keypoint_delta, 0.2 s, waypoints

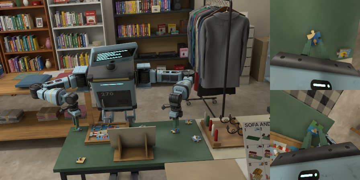R -488 912 1646, 0 100 1, -65 -1 76, 26. L 225 912 1550, 0 100 0, 49 0 87, 26. Base. Camera 962, -2 38 93, 100 6 0

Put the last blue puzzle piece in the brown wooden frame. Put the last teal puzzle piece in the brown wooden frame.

R500518500500500500500501500 L500518501500500499500500499 B500500500
